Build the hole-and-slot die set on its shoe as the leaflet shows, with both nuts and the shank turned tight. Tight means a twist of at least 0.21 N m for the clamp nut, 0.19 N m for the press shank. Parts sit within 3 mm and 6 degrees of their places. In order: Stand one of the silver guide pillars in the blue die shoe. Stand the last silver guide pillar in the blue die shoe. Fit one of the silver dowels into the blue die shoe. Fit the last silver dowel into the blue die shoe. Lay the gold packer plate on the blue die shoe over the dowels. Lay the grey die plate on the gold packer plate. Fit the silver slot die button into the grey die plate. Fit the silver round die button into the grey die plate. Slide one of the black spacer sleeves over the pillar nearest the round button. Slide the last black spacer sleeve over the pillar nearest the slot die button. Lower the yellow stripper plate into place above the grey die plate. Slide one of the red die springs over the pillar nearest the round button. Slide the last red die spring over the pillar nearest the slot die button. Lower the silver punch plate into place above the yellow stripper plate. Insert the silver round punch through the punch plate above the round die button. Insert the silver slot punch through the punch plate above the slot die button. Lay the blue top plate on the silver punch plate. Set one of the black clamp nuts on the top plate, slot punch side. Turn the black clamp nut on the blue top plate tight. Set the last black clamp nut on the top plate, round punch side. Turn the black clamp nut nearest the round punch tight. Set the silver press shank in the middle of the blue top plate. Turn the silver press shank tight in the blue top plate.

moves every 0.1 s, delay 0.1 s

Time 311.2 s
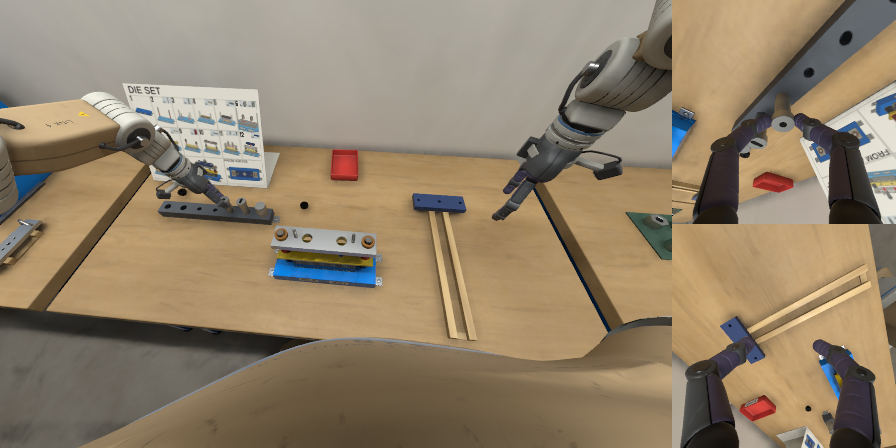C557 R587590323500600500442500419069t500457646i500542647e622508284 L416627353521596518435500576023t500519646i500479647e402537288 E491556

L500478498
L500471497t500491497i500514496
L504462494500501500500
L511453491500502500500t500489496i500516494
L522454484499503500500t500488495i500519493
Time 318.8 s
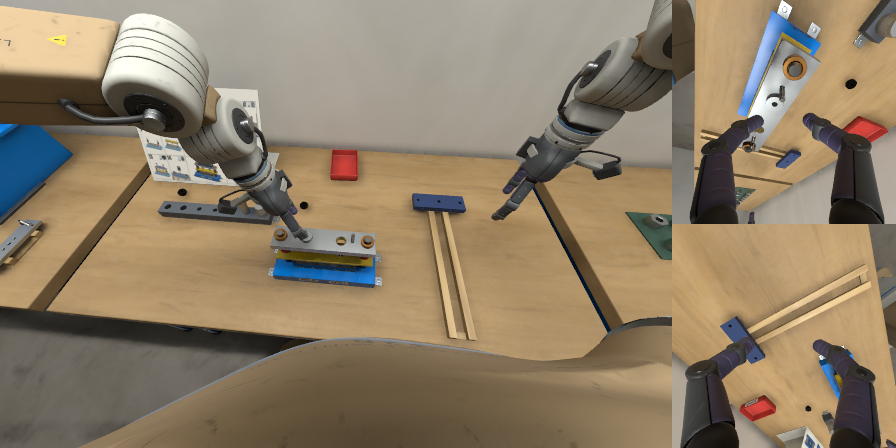C557 R586590323500600500442500419069t500457646i500542647e621508285 L477596316525596512458500591045t500530646i500469647e412514288 E491556

L453505533501500496500
L453511533502499497500
L454512533502499497500
L455511532502500497500
L453512533502500497500
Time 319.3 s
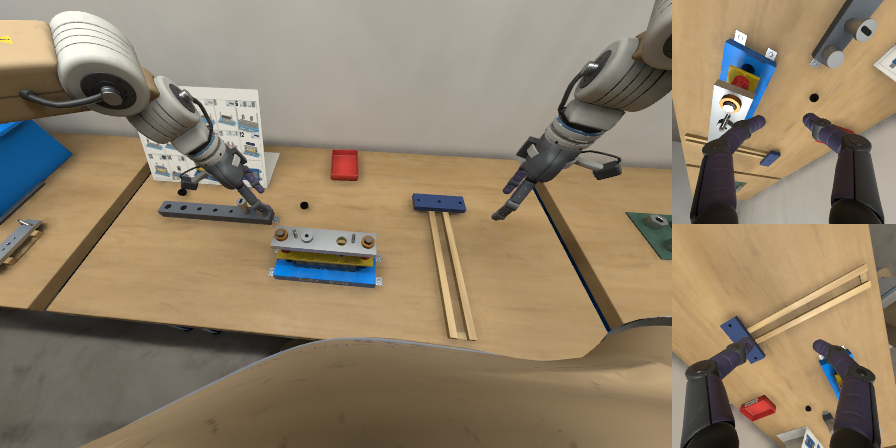C557 R587590323500600500442500419069t500457646i500542647e622508284 L455599333531594514457501591044t500531646i500470646e399518284 E491556

L453513532502500497500
L455516531502500497500
L459520528503500498500
L469527521502499499500
L481532513502499499500
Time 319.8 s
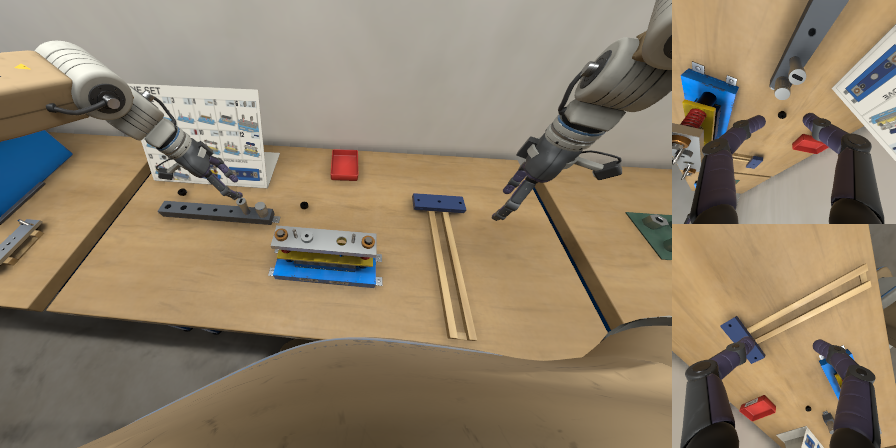C557 R587590323500600500442500419069t500457646i500542647e622508284 L432608350536592516458501591044t500531646i500470646e396526284 E491556

L492528506
L497519501
L500508499
hold
hold
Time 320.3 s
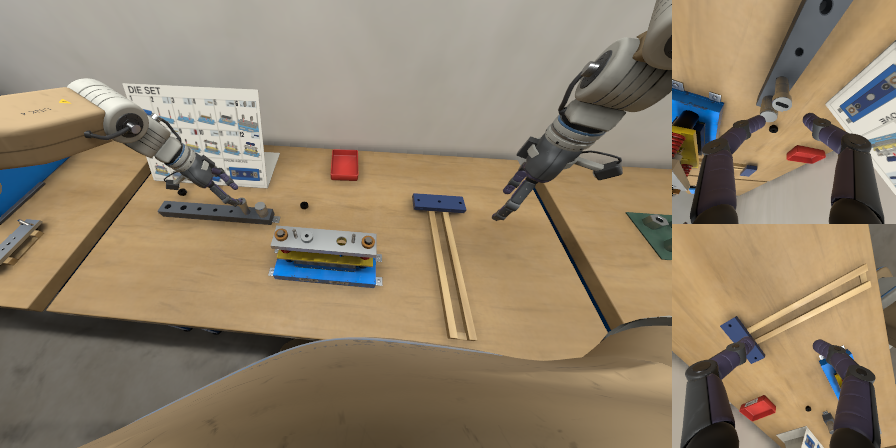C557 R587590323500600500442500419069t500457646i500542647e622508284 L429619353537591517458500591044t500531646i500470646e399534286 E491556

L500499498
hold
hold
L500499497
hold
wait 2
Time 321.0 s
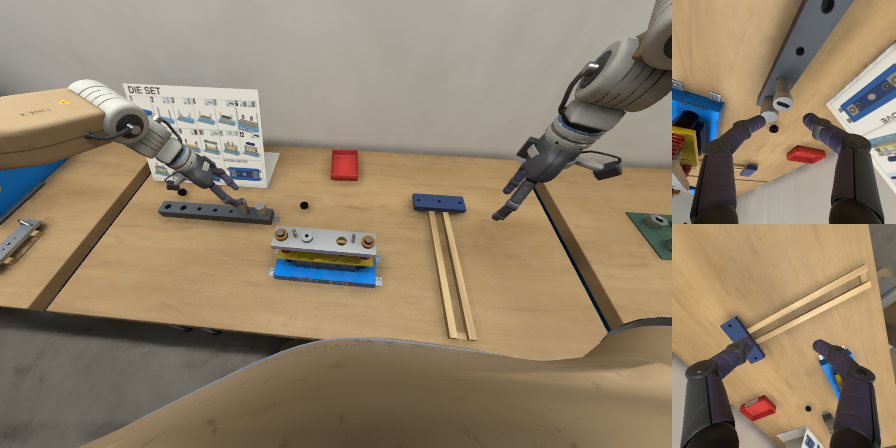C557 R587590323500600500442500419069t500457646i500542647e622508284 L429620352537591517457500591044t500531646i500470646e399534286 E491556

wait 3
L500503498
L500509497500499500500
L500514497500498500500
L499515498
L499512498
L499509498
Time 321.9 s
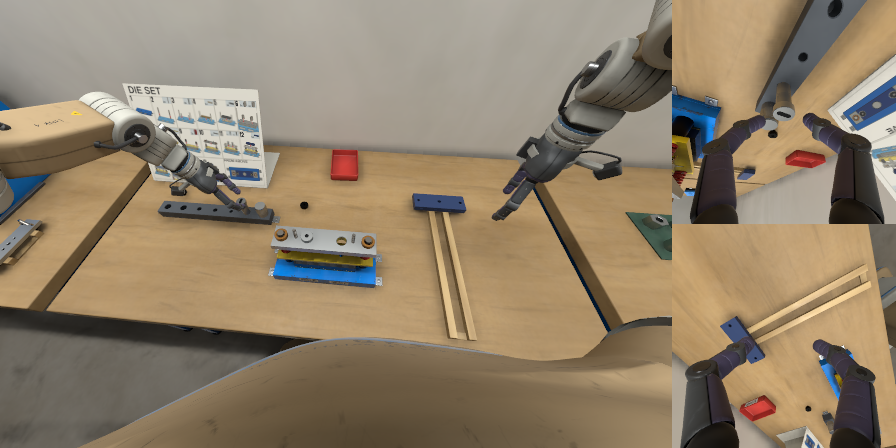C557 R587590323500600500442500419069t500457646i500542647e622508284 L429625352536592518456500590044t500531646i500470646e399538286 E491556

hold
hold
hold
Lt500494500i500505500
hold
L500499498t500494500i500505500
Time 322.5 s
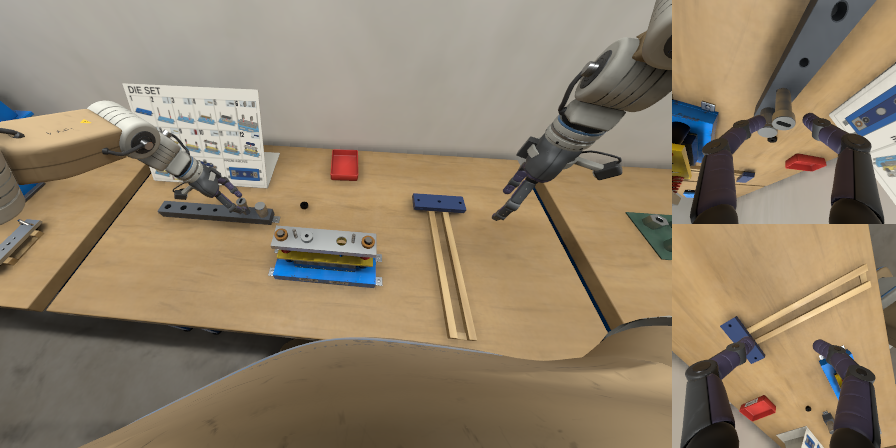C557 R587590323500600500442500419069t500457646i500542647e622508284 L429627352536592518456500590038t500527646i500473646e400540287 E491556

Lt500494500i500505500
Lt500494500i500505500
Lt500494500i500505500
Lt500499500i500505500
Lt500496499i500505499
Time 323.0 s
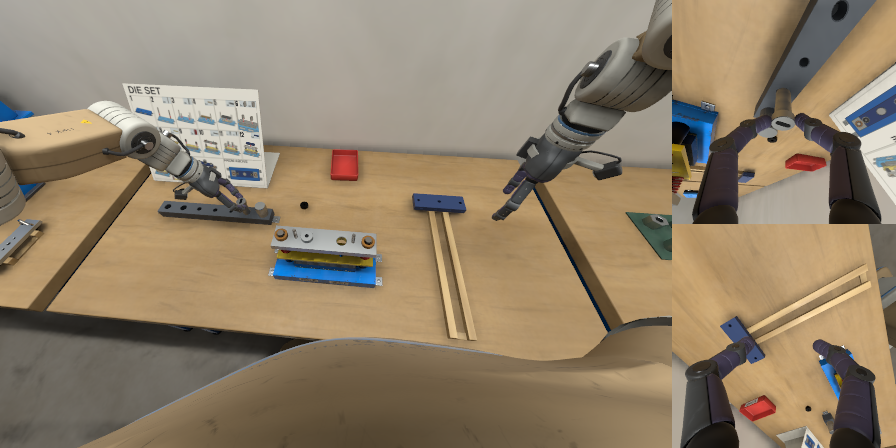C557 R587590323500600500442500419069t500457646i500542647e622508284 L429627352536592518456500590025t500520647i500478647e400540287 E491556

Lt500490496i500513495
Lt500483493i500521491
Lt500482492i500523490
Li500523490
Lt500483493
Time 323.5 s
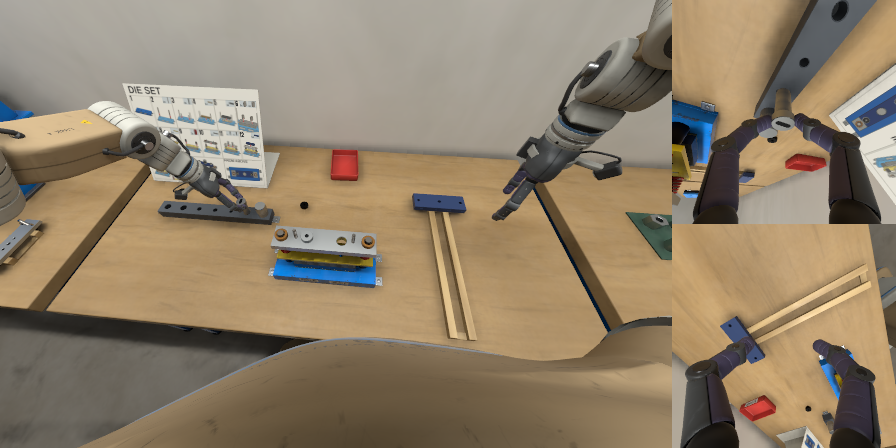C557 R587590323500600500442500419069t500457646i500542647e622508284 L429628352536592518456500590022t500518646i500480646e400540286 E491556

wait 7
L499497498
L499491498
L500483498
L500475498
L500469497
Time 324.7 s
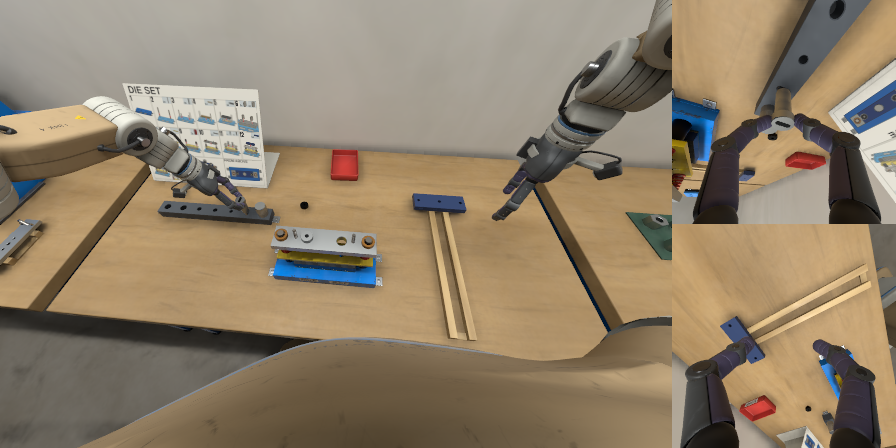C557 R587590323500600500442500419069t500457646i500542647e622508284 L429623352536592518456500590022t500518646i500480646e398536286 E491556

L506461494e496473497
L514455490500500499500
L525458484
L535466478
L543473474
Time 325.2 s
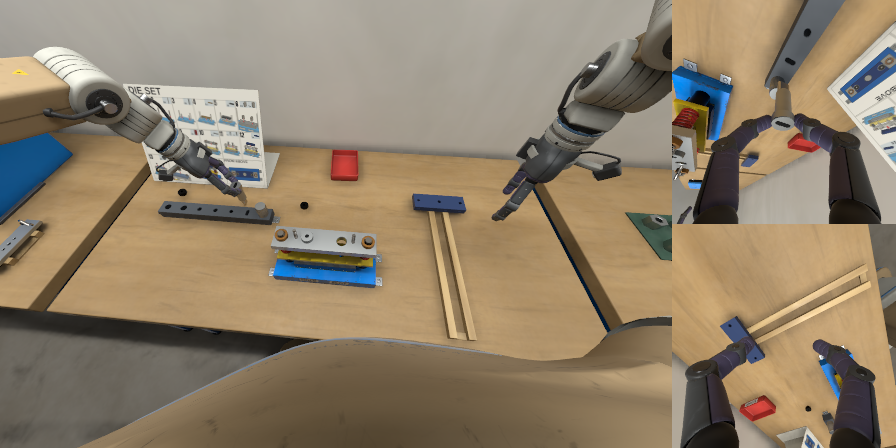C557 R587590323500600500442500419069t500457646i500542647e622509284 L435606349537591519455499590022t500518646i500480646e395525283 E491556

L545478472499501500500
L546480472
L545481472
L546480472
L545481473500501499500e520488506
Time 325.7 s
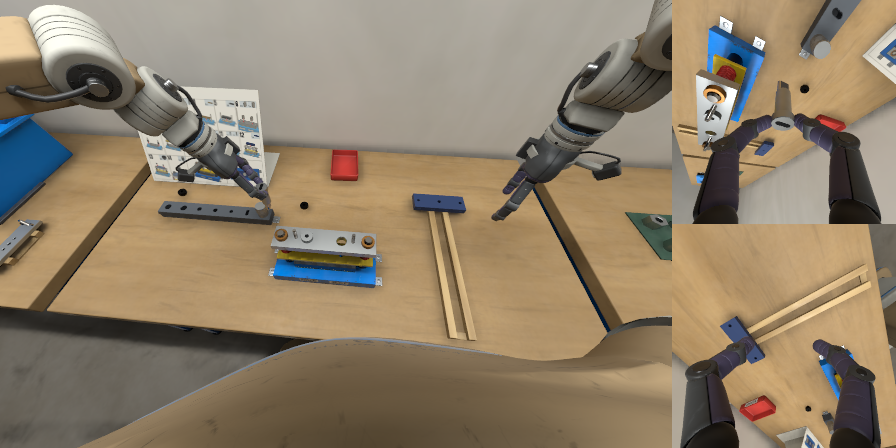C557 R587590323500600500442500419069t500457646i500542647e622509284 L458595336536591518456500590022t500518646i500480646e396519283 E491556

L545481473e523487506
L545481472e526487506
L545480472
L546481472
L545484472499501500500
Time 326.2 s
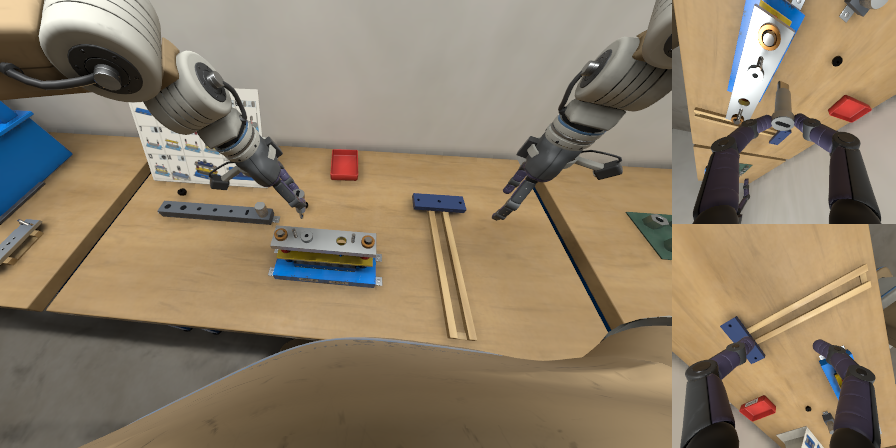C557 R587590323500600500442500419069t500457646i500542647e622508284 L482586322537591518457500590022t500518646i500480646e408511285 E491556

L544489472
L535504478500501499500
L523519485
L510522492
L502516497
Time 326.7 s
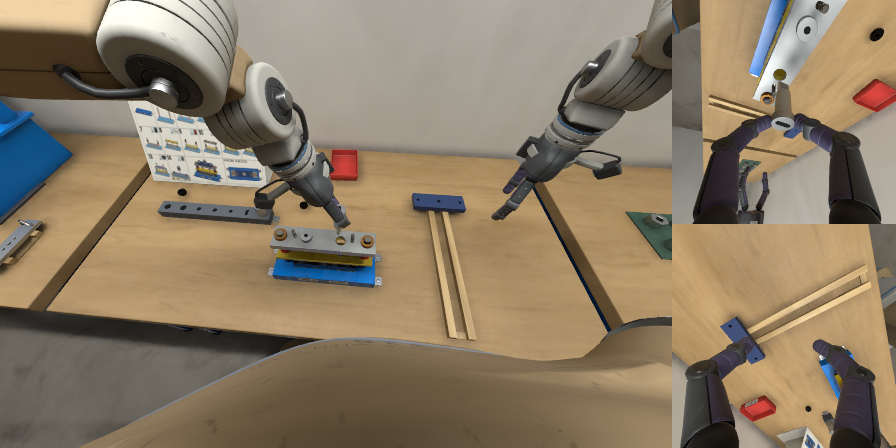C556 R586590323500600500442500419069t500457646i500542647e621508285 L502587311537591517458500591022t500518646i500480646e424512289 E491556

L499507498
hold
hold
hold
hold
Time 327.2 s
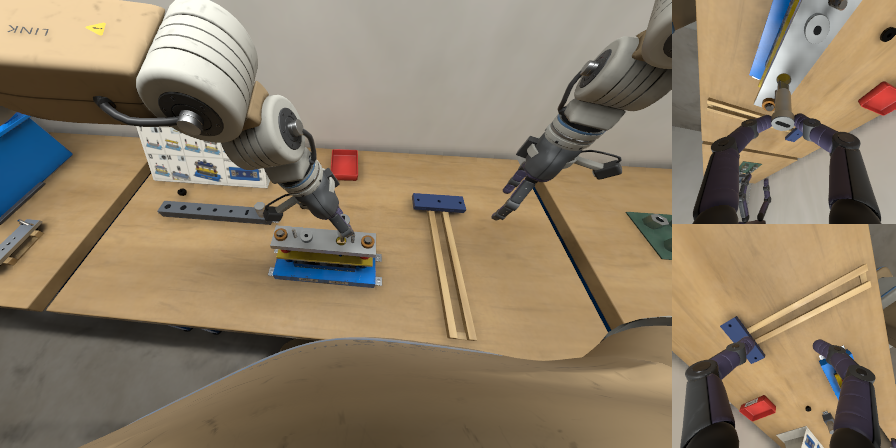C557 R586590323500600500442500419069t500457646i500542647e622508285 L502590311537591517458500591022t500518646i500480646e424514290 E491556

hold
L498498499
L498498500
hold
hold
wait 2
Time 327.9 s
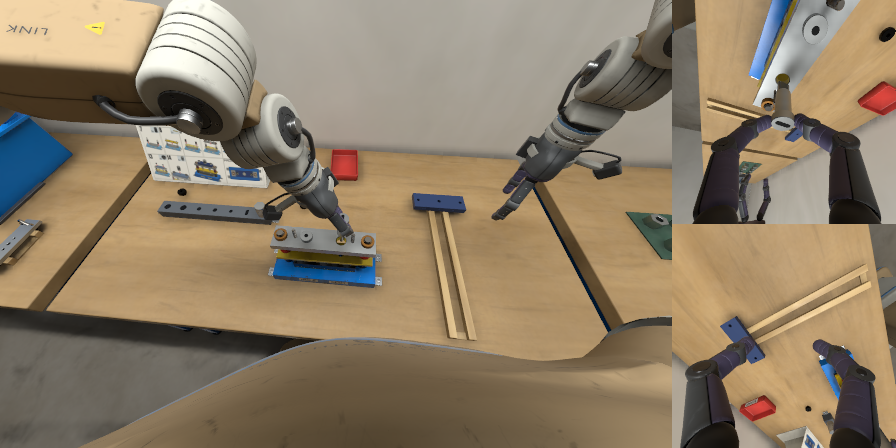C557 R586590323500600500442500419069t500457646i500542647e622508285 L502590311537591517458500591022t500518646i500480646e424514290 E491556

hold
hold
L498501498499500500500
L498504498498499501500
L498505499
L499505499
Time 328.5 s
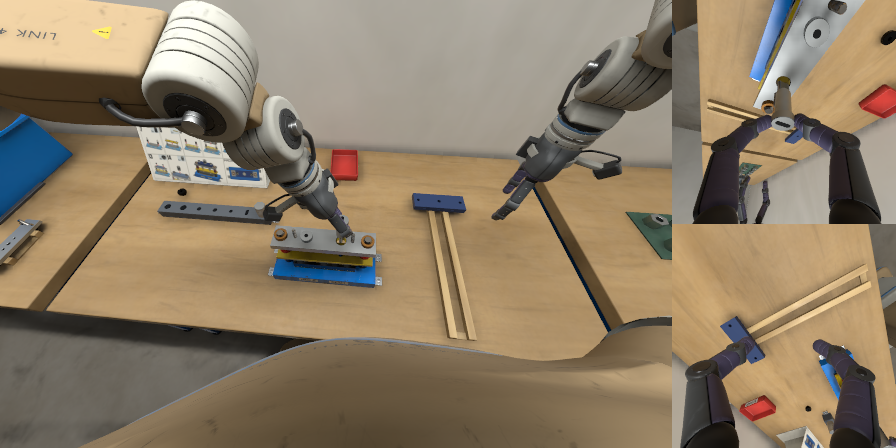C557 R586590323500600500442500419069t500457646i500542647e622508285 L502592311536592516457502590022t500518646i500480646e424514290 E491556

L499504499
L499503498
L499501498
hold
Lt500484494i500524489
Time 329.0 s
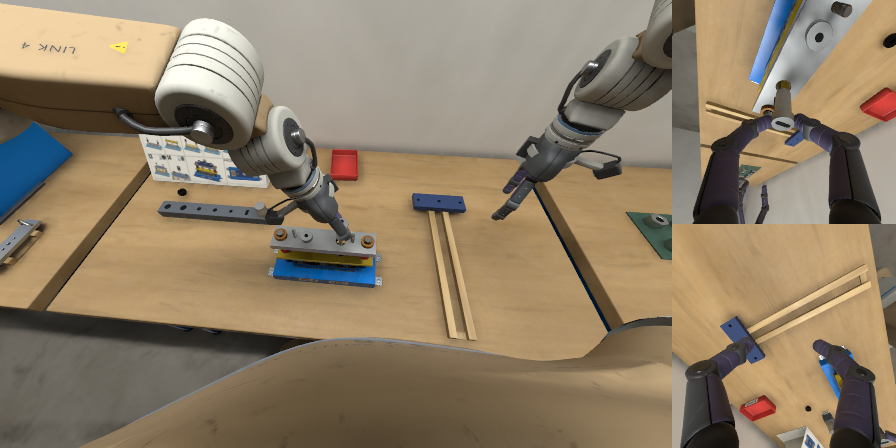C557 R586590323500600500442500419069t500457646i500542647e622508285 L502594311536592516457502590022t500518646i500480646e425516291 E491556

hold
L499499499
L499504499
L499511499
L499518498
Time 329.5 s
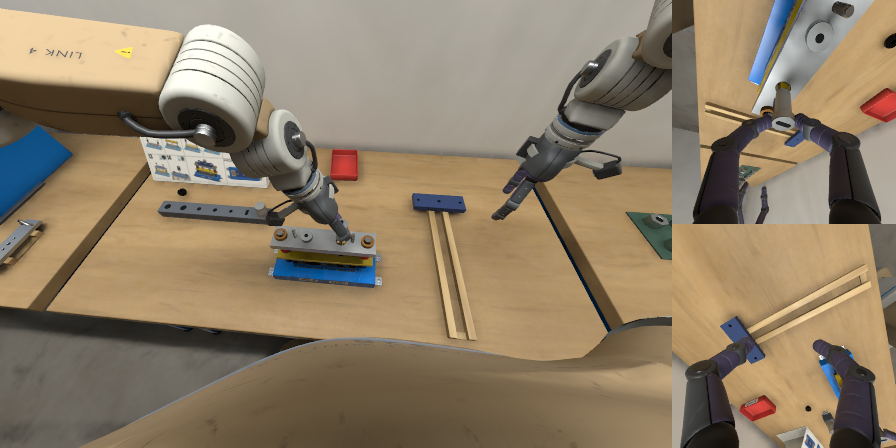C557 R586590323500600500442500419069t500457646i500542647e622508285 L502596311536592516457502590022t500519646i500481646e425517291 E491556

L499522498e502512503
L499522498
L499519499
L498513499
L499508499
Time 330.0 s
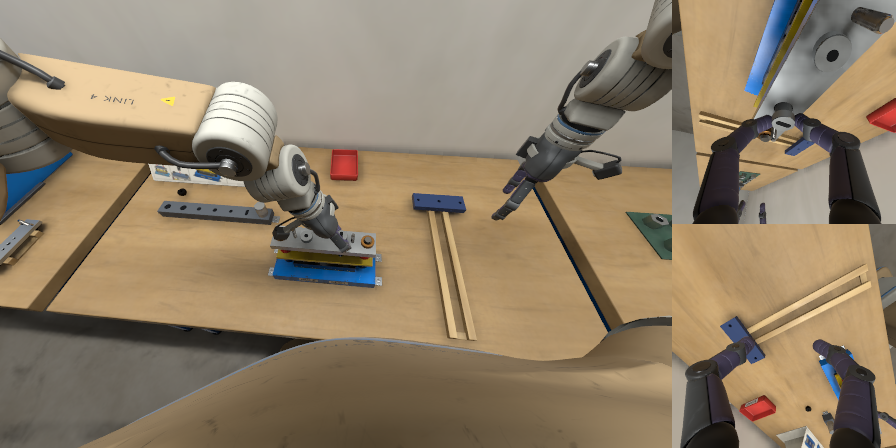C557 R586590323500600500442500419069t500457646i500542647e622508285 L502607311536592516457502590022t500519646i500481646e426523292 E491556

hold
L499500498
hold
hold
Lt500492497i500512496
Lt500499500i500501500
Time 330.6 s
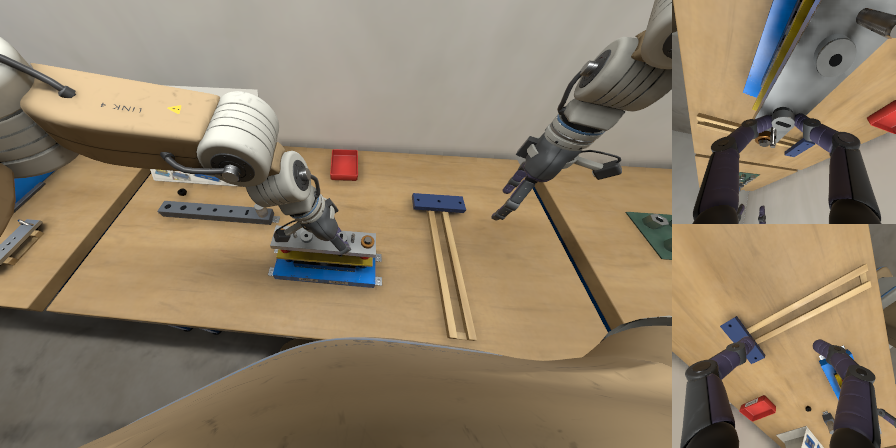C557 R586590323500600500442500419069t500457646i500542647e622508285 L502608311536592516457501590022t500519646i500480646e426525293 E491556

Lt500502500i500498500
Lt500504500i500497500
Lt500510500i500493500
Lt500511500
L498500499t500510500i500496500
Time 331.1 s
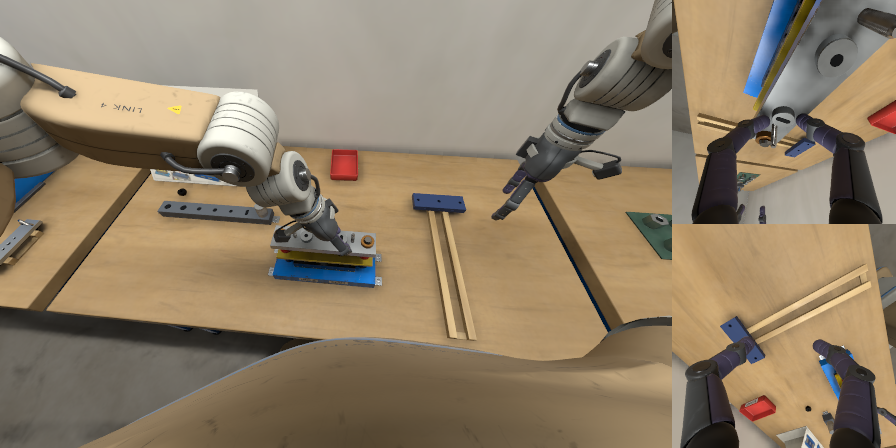C556 R586590323500600500442500419069t500457646i500542647e621508285 L502608311536592516457501590034t500524645i500474647e426525293 E491556

Lt500507501i500499500
hold
Lt500498500i500505499
Lt500489498i500514497
Lt500483496i500522494
Lt500499500i500495501
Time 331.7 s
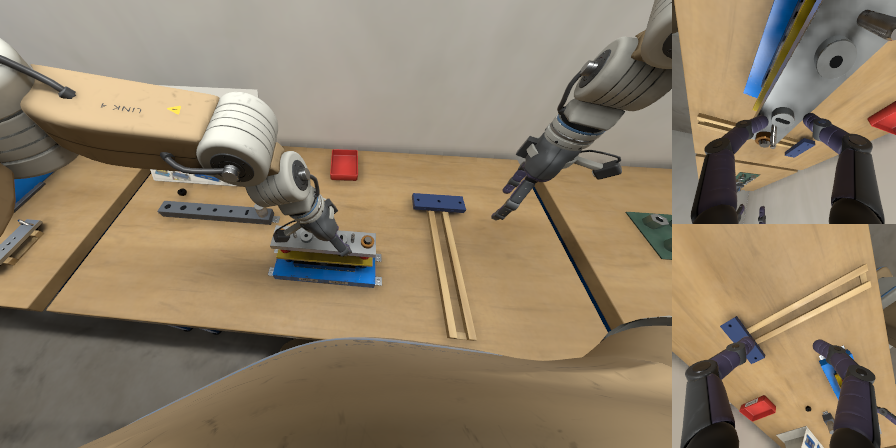C557 R586590323500600500442500419069t500457646i500542647e621508285 L502609311536592516457502590036t500529646i500477645e426525293 E491556

Li500491502
R499501501500499500500t500503500i500496500 L499495498i500491502
R498507508500497500500t500507500i500490499 L499487498t500500501i500492502
R497515518500493500500t500503500i500496500 L497475498i500497500
R496525529500489500500t500498500i500503500 L491462498500499500500i500501499
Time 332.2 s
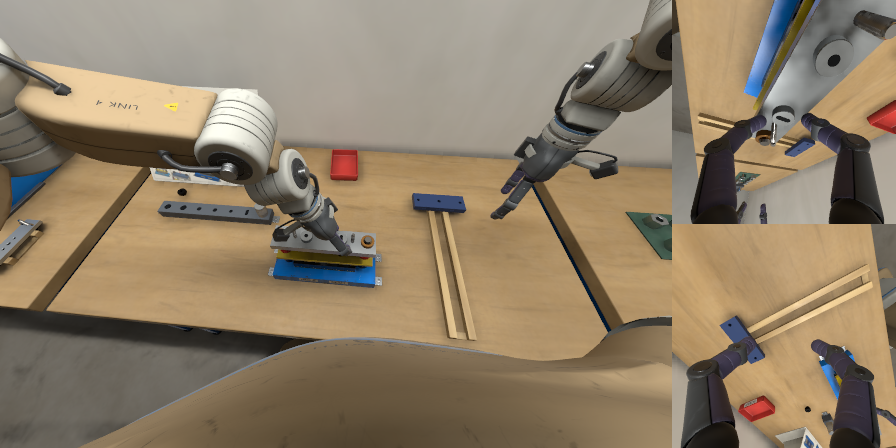C556 R586593325500600500444500417059t500462646i500537646e619509288 L501606311536592516457502590042t500528646i500470647e425522292 E491556

R496531535501487500500 L479461496499497502500t500500499
R496535539501485500500 L464468493498495503500t500500499i500502500
R496535540501485500500i500501500e474524530 L453480491496494504500
R496536541502484500500e471533531 L446490489496494504500
R496536540502485500500e469536528 L445496489496494505500
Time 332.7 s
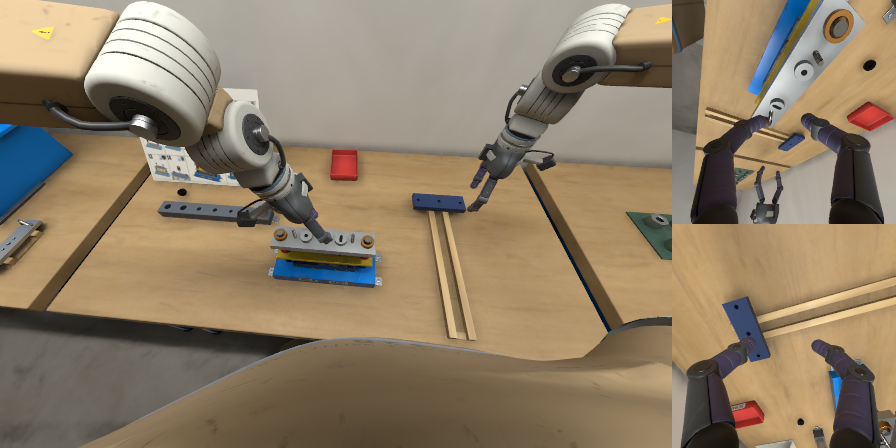C557 R584608343500600499464499407066t500458646i500541646e609516300 L488591309532593516451502587040t500528646i500472647e414513288 E491556

R496535539502485500500e463534526 L446498489496494505500
R496534535502486500500e460535523 L446498490496493505500
R497533530502488500500e458537519 L444498489496493505500
R497528520502492500500e464534512 L444498489496493505500e465497476
R498518509e477524506 L445498489496493505500e469497475
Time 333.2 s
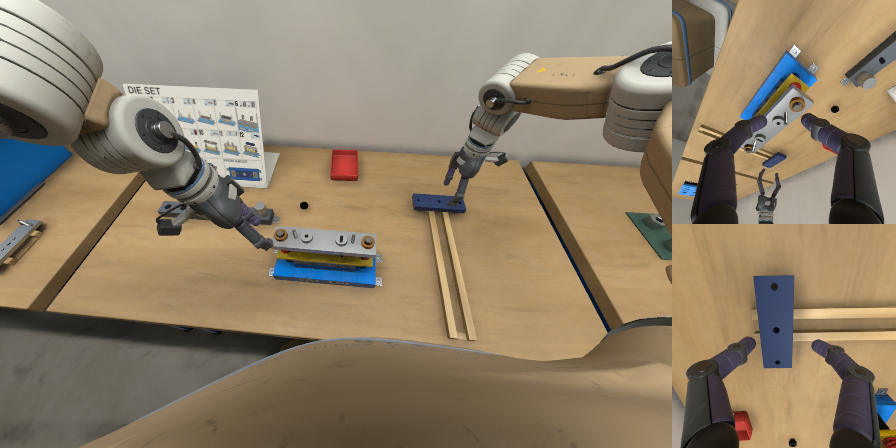C557 R583627362499600499488499401066t500458646i500541646e590534312 L461590304523596513441503581040t500528646i500472647e394511278 E491556

R499511501 L457498490496495504500
R500504498501500499500 L478499494
L495499498
hold
hold
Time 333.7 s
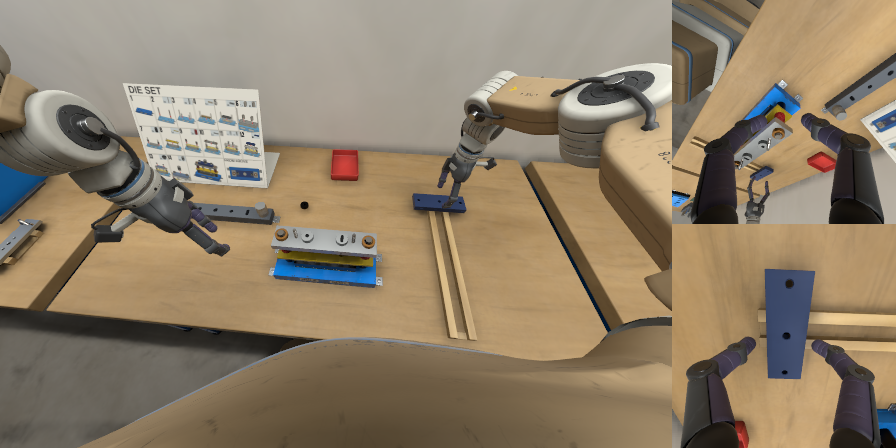C557 R583633365500600500491500400066t500458646i500541646e585540314 L444590300518598510436504577040t500528646i500472647e384510271 E491556

R500498498
hold
hold
L501499499
hold
hold
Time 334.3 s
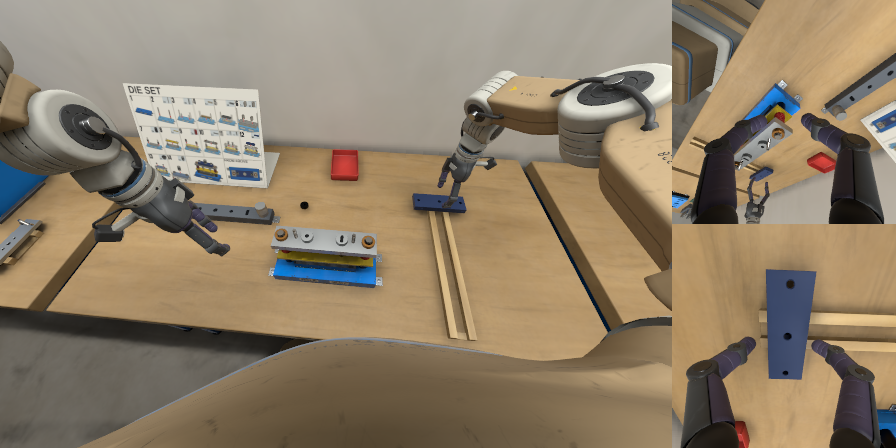C557 R583633365500600500491500400066t500458646i500541646e585540313 L444590300518598510436504577040t500528646i500472647e384510271 E491556

hold
L478499495499497502500
L460498492498495504500e479498479
L467498492498496503500e485497483
L487499495499498501500e496498494
hold
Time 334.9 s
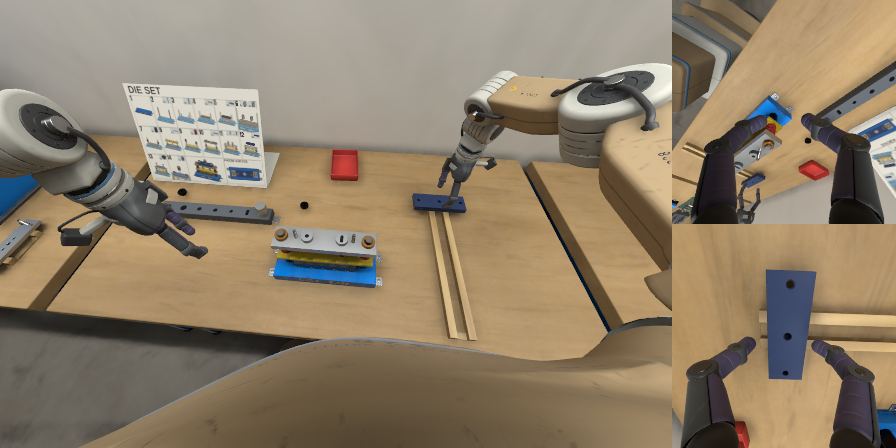C557 R583633365500600500491500400066t500458646i500541646e586540314 L433590298514599509432503573040t500528646i500472647e379509264 E491556

hold
hold
hold
hold
R500498496
hold
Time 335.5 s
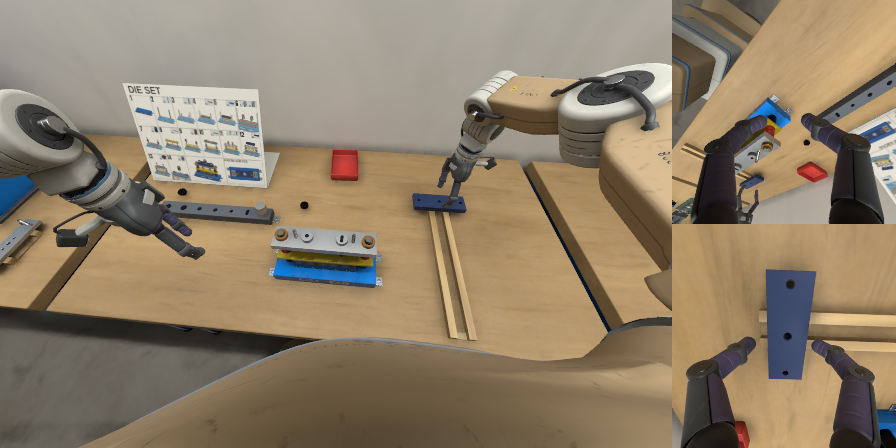C557 R583633365500600500491500400066t500458646i500541646e585540313 L433590298514599509432503573040t500528646i500472647e379509264 E491556

hold
hold
L478498495498497502500e492497489
L460498492497495503500e485495478
L468498493
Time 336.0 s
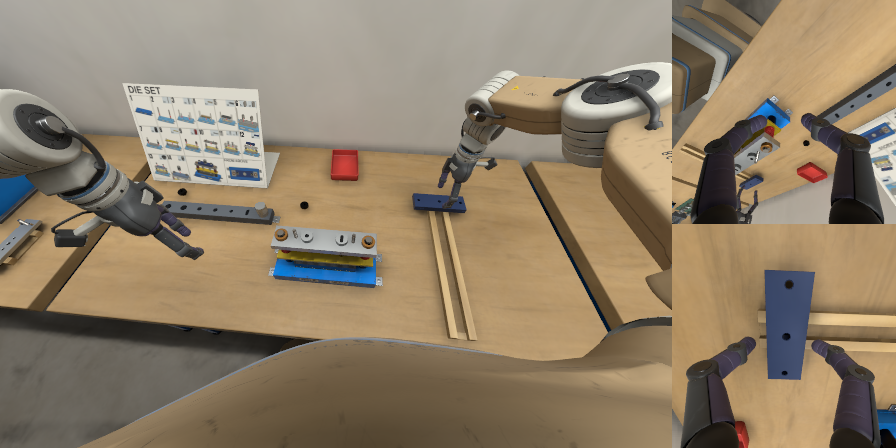C557 R583633364500600500491500400066t500458646i500541646e586540313 L430590298513599508431503572040t500528646i500472647e377508263 E491556

L487498496
L499499499500500501500
hold
L501499499
R500499497 L496498498500499501500
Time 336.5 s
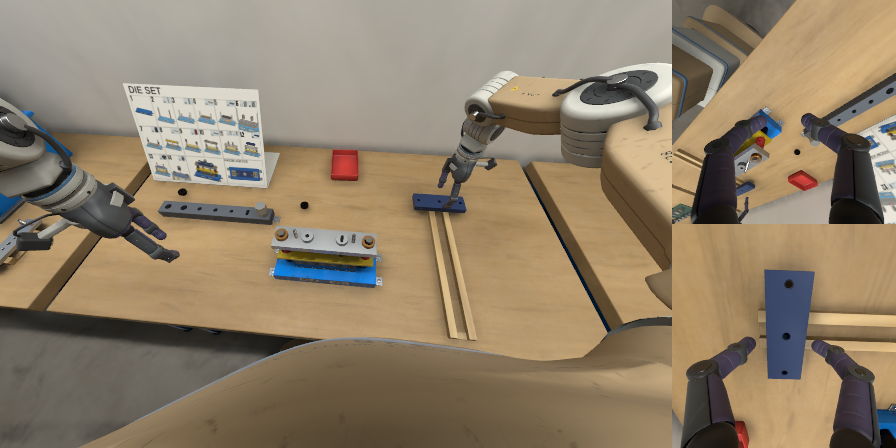C557 R583633364500600500491500400066t500458646i500541646e586540313 L422590297511599507428503570040t500528646i500472647e374508258 E491556

R499503497 L478498495499497502500e495498490
R500509496 L459498492497495503500e489497480
R500513496 L448497490497493504500e487501477
R500515497 L447498489497493505500e489501479
R500513497 L452498490497494505500e493498483
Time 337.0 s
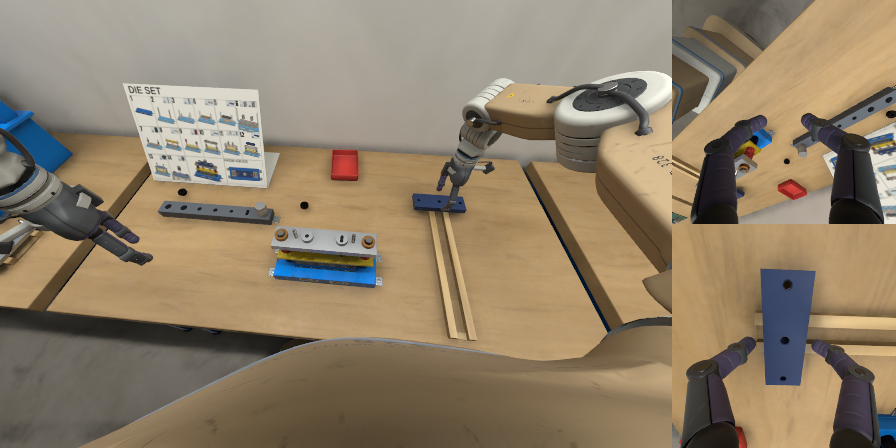C557 R583637364500600500491500400066t500458646i500541646e585544313 L405590294506600504423502564040t500528646i500472647e369508248 E491556

R500509498 L460498492497495505500e496498489
L476498494
R500500498 L492498497499499502500
L499498499
hold
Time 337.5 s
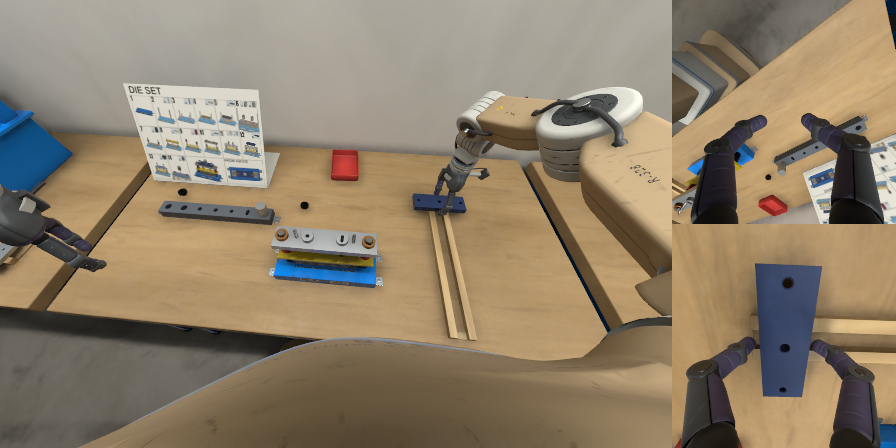C557 R583641364500600500491500400066t500458646i500541646e584546313 L391589291501600501420501559040t500528646i500472647e367508243 E491556

hold
hold
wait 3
Rt500505500i500495500 L498500499
L495502498500499500500
Rt500505500i500495500 L496502498
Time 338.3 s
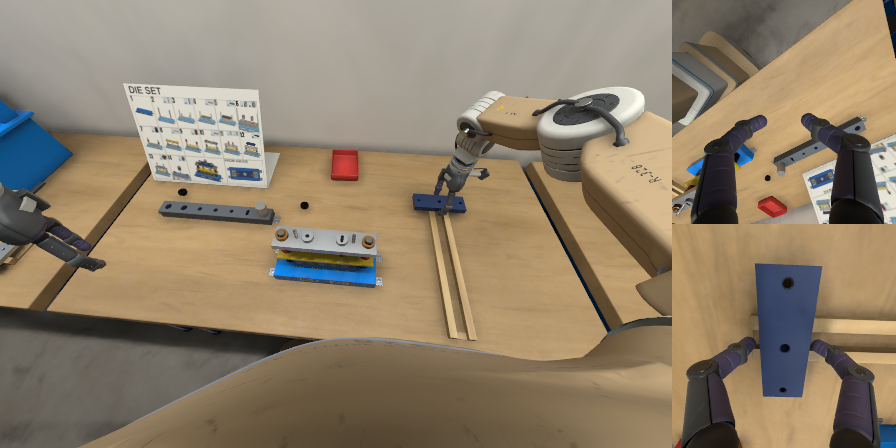C557 R583641364500600500491500400064t500459646i500540646e584546313 L390590291501600500419500559040t500528646i500472647e367508244 E491556

Rt500505500i500495500
Rt500505500i500495500 L500499499500500501500
R501499498t500505500i500501500
Rt500506499i500490498 L501498498
Rt500519495i500470492
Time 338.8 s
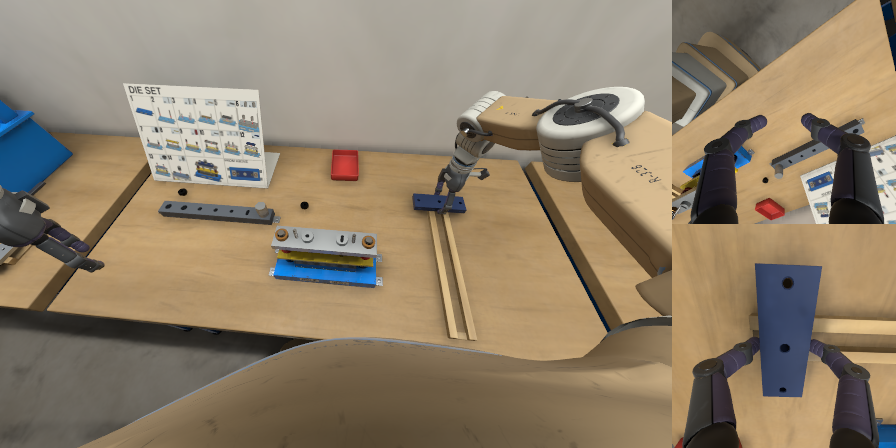C557 R583641364500600500491500400054t500466646i500536647e584546313 L389590291500600500419500559040t500528646i500472647e367509244 E491556

Rt500530489i500454481
Rt500533487i500452478
Rt500534486i500451477
R501497498t500534487
R501490497t500533487
R499482496
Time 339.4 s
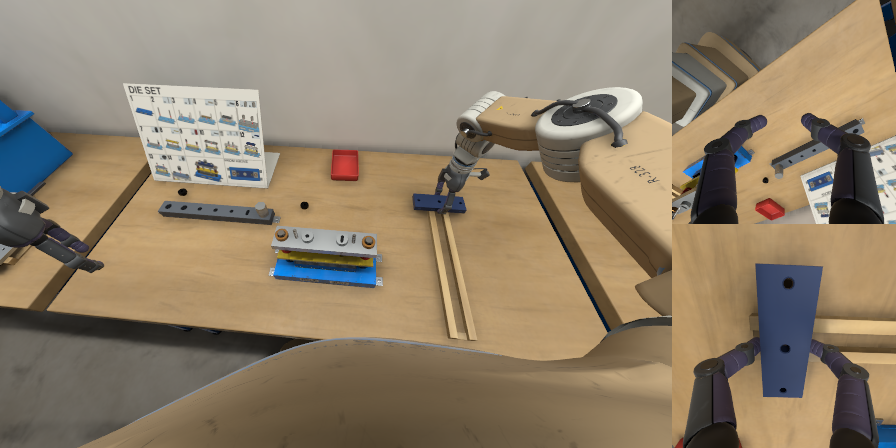C557 R583641364500600500491500400049t500468645i500534646e583546313 L389590291500600500419500559040t500528646i500472647e367508243 E491556

R489470492
R478462486
R466458479 L499499498
R460464475
R457470474
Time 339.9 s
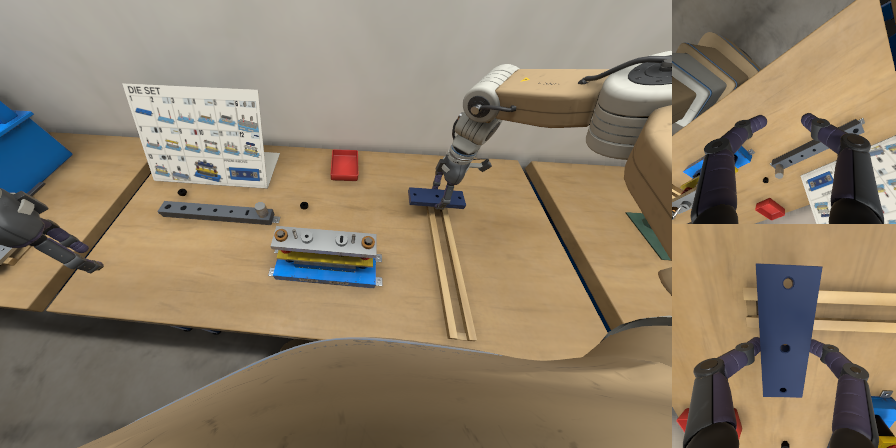C557 R573627358500600501491501400049t500468645i500534646e592535312 L389590290500600500419500559040t500528646i500472647e367509243 E491556

R455473474
R455472473e488482502
R456472473e483480503
R455472473e478476503
R455472474e474477503
